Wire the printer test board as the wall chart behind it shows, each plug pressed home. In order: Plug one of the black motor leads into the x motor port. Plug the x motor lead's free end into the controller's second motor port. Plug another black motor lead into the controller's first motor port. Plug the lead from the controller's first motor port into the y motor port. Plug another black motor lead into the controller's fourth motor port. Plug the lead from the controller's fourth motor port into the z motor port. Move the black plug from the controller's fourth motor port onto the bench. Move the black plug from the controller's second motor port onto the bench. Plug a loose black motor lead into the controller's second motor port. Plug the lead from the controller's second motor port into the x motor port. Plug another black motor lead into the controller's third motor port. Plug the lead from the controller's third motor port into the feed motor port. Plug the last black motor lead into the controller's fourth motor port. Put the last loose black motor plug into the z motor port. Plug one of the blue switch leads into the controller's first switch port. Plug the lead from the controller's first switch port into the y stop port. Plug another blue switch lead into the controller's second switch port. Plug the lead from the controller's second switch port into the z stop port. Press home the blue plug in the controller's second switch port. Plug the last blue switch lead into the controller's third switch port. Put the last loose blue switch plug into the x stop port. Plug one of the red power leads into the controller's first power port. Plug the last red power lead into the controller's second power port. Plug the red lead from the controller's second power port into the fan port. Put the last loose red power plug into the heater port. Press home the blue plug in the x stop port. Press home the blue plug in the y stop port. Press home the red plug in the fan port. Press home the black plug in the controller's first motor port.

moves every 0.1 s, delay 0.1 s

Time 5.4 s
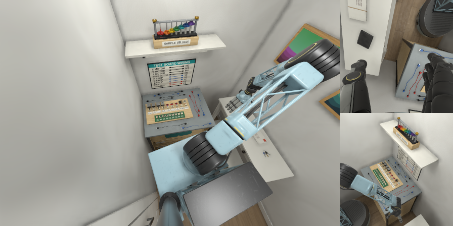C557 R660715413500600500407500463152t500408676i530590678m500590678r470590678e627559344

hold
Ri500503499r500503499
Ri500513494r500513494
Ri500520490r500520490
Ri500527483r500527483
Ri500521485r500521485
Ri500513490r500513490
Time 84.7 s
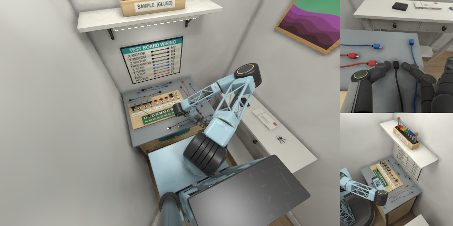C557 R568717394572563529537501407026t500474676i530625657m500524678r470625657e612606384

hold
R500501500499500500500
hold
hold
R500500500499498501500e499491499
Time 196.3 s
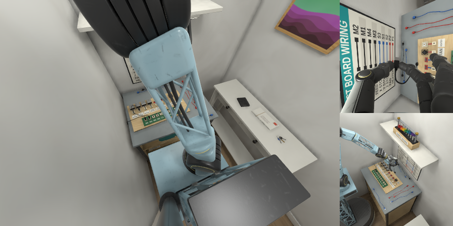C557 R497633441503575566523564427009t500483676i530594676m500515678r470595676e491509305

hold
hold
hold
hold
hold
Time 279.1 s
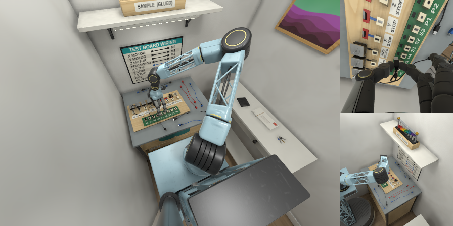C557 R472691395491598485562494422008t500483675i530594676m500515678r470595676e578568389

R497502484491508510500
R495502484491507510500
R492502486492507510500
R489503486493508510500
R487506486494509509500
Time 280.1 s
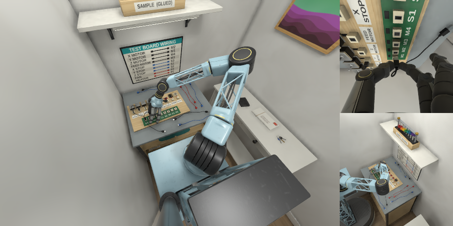C557 R461698381457586472541491409008t500483675i530594676m500515678r470595676e595588390

R494512497
R497506499
hold
hold
hold
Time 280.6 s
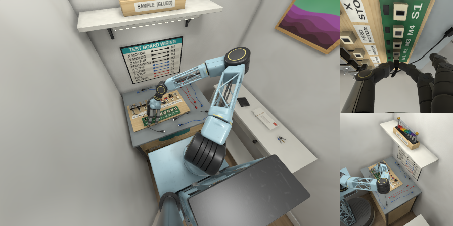C557 R458703380456586472541492409008t500483675i530594676m500515678r470595676e591590392

R501502499501501501500
R501505498
R500506498
R499505499
R499503500
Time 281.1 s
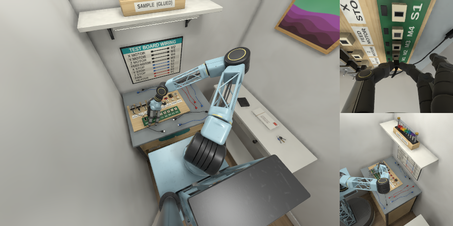C557 R458704379455585473541493409008t500483675i530594676m500515678r470595676e591590392

hold
hold
R500501500501500500500e500500500
hold
R500502499
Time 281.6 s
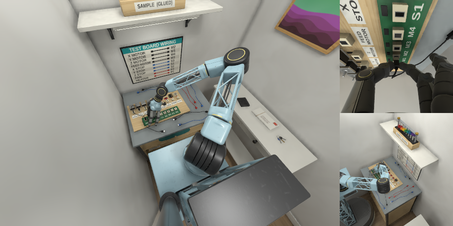C557 R458705379455586474541494409008t500483675i530594676m500515678r470595676e591591393

R500502499500501499500
R500503499
R499503500500500500500
R500504500
R500504500
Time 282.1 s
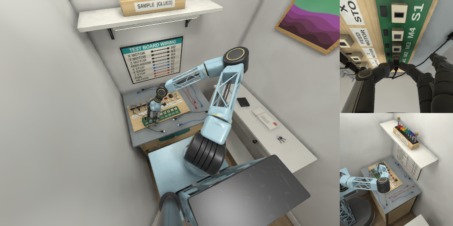C557 R458706379456586474540493409009t500483675i530594676m500515678r470595676e590591393

R500504500
hold
hold
hold
R499503500500500501500t500520491m500466481
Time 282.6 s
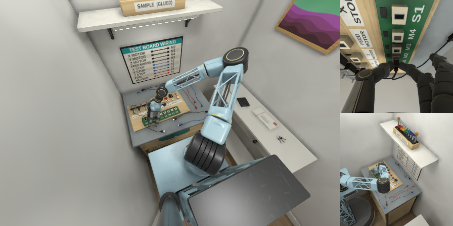C557 R458707379456586474540493409009t500483675i530594676m500515678r470595676e590591393

R499505500t500522490m500464479
R500506500499500501500
R499506499
R499507499
R498507499
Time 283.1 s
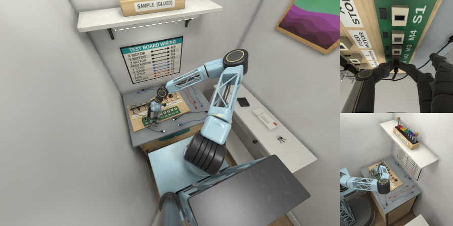C557 R458708379455585474540493409008t500483675i530594676m500515677r470595676e591593394

R499507500
R499508500
hold
R499507499t500523489m500465482
R499505499
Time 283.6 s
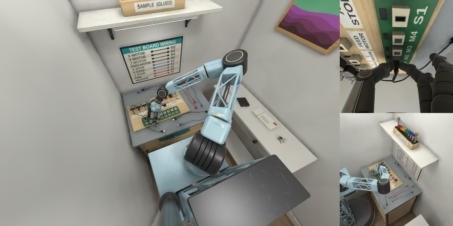C557 R458709380454585474540493409008t500484675i530594676m500515677r470595676e591594394

R499503499
R499502499
R499500499
hold
hold
hold
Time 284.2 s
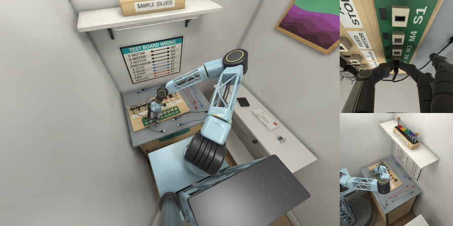C557 R458709379455585474540493409008t500484675i530594676m500516677r470595676e591593393

R499502500t500512495m500481492
Rt500500499m500499500
R500501500t500499500m500500501
R500500500m500500499
R502496500t500499500m500500499
R504492501m500500499
R506485502t500499500m500501500e512496493
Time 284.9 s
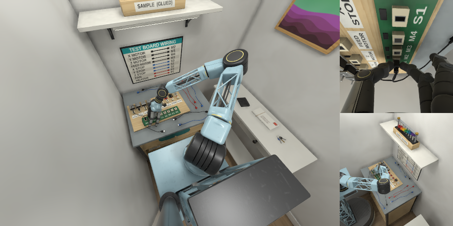C557 R459708379455585473540493409013t500482675i530594676m500518678r470595676e591593393

R508479504t500499500
R513469508t500495500i500509496m500504500r500509496
R515463510t500494500i500517491m500504500r500517491
R511473507i500517490m500504500r500517490
R504490503t500497501i500516489m500502501r500516489
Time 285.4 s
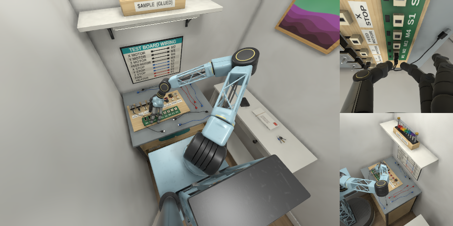C557 R465693383455585474540493409021t500477675i530606670m500521677r470607670e601586386

Ri500514489r500514490
Ri500511492r500510492
R501499500500500499500r500506495
R504494500502501495500i500503498
R508490499504502490500
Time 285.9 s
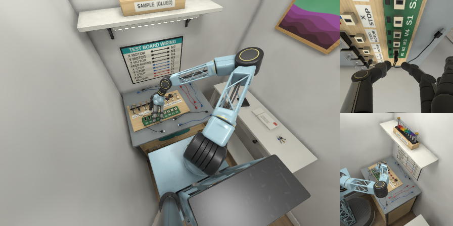C557 R465693383455585474540493409025t500475676i530624658m500523678r470623658e601587386

R511487494505503486500
R513488491505503484500e470449491
R513490490505503484500
R513492487504503484500
R513494484504503484500
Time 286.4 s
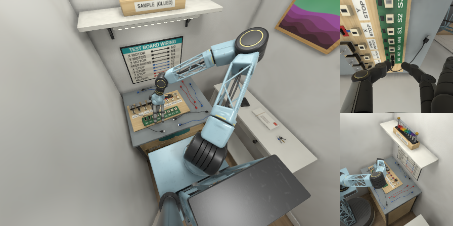C557 R471687381475595483534492406025t500475676i530624658m500523678r470625657e588563382

R513495482504502484500
R512497483505502484500
R510498483505503484500i500501499
R508500483505503484500
R507501483504503484500
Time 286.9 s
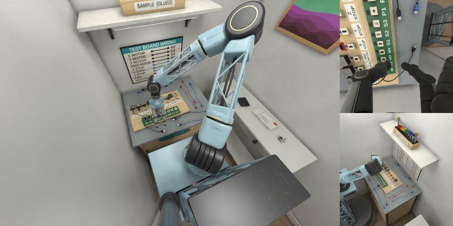C557 R479685371504600492526492404025t500475676i530624658m500523678r470625657e564541376

R505504482504503484500
R503506480504503484500
R502509479505502483500e445503509
R502511479505502483500
R501515480505503484500e446521517
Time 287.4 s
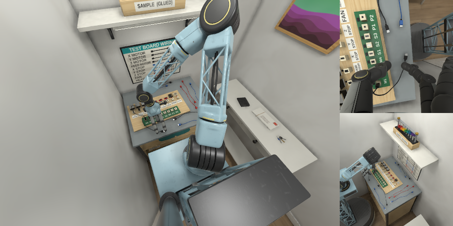C557 R482688363528596499519493402025t500475676i530623658m500523678r470625657e543539377

R499518480505503484500
R499520482505503484500
R499521484504503484500e442531512
R499523486504503485500
R500527488504502485500
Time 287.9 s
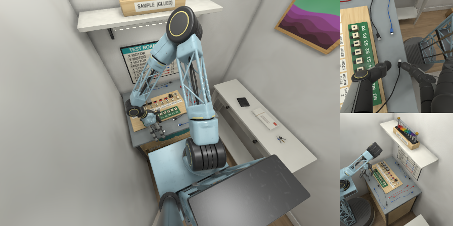C557 R483697354554584505513498401025t500475676i530623658m500523678r470624657e514551384

R500532491504502487500e452543509
R499535493503502490500
R501528497502501494500
R501517498501500497500
R501507498501500499500
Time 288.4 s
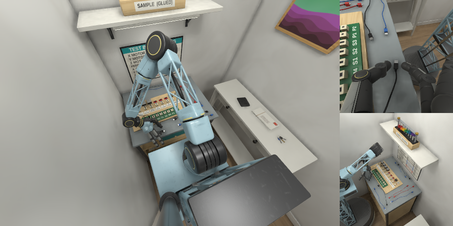C557 R483711349570571507509501400025t500475676i530623658m500523678r470624657e492571387

hold
R500500500
hold
hold
hold
R500504501500500499500
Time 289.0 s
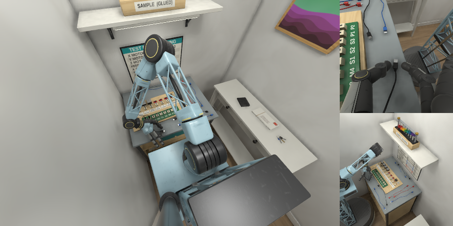C557 R483713349571570507509502400025t500475676i530623658m500523678r470624657e490573388

R499509503
R498511502500500499500
R499510500e496512504
R499508499
R500506500
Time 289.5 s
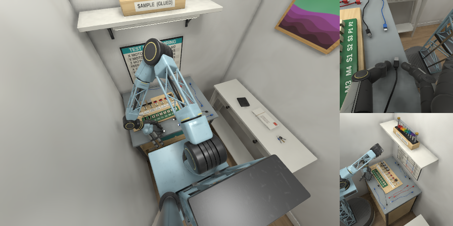C557 R483718350572569507509502400025t500475676i530623658m500523678r470624657e487579389

R500503500
Rt500504500m500496500
Rt500505500m500495500
Rt500505500
Rt500506500m500494500
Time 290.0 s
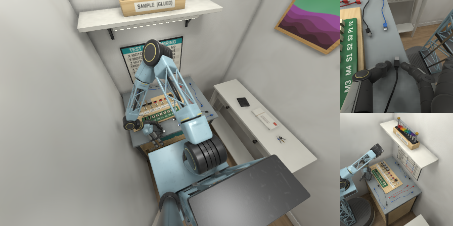C557 R482718350572569508509503400020t500476676i530623658m500519678r470624657e487579389

R500499499t500506500m500494500
R500492500t500507499m500494500
R501489500t500507499m500494499
R501492501t500505498i500501499m500493497r500499501
Rt500510496i500498502m500483492r500495504
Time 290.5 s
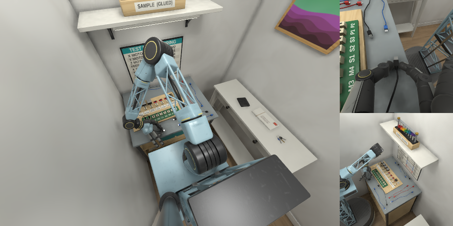C557 R482715350571570508509502400011t500481677i530623658m500516679r470624657e488576388

Rt500516493i500494505m500474487r500493506
Rt500517492i500491507m500473486r500492506
Ri500491507m500473487r500492506
R501492500500499503500i500494504r500492506
R504481502499499508500i500498502r500492505
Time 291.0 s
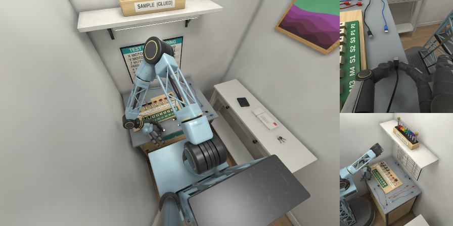C557 R483715350571570507509502400009t500483676i530610669m500515678r470614665e489575388

R507473505499499512500r500492505e542459497
R510473508499498515500t500516493i500501499r500492505
R509476510498498515500i500499501r500492505
R507478511498498515500i500496502r500492504
R504480510498498515500
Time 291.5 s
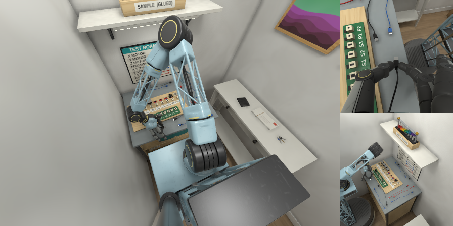C557 R486703354553584508512502401009t500483676i530608670m500515678r470602673e508557386

R502481507498498516500i500498501m500472486r500496502e552470486
R500482505497497515500i500496502r500496501
R499482506497497515500
R498483507497497515500
R498484507497496515500i500496502
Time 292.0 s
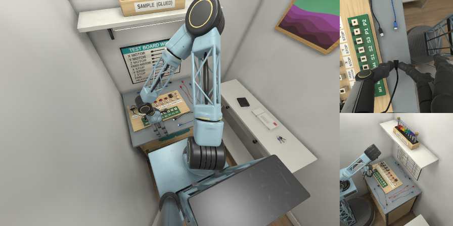C557 R485694357529596506516502401009t500483676i530601674m500514678r470594676e534541378

R497485508496496516500
R496486508496496516500e553494486
R495487509496497515500
R494488509496497515500
R493488510497497516500i500498500
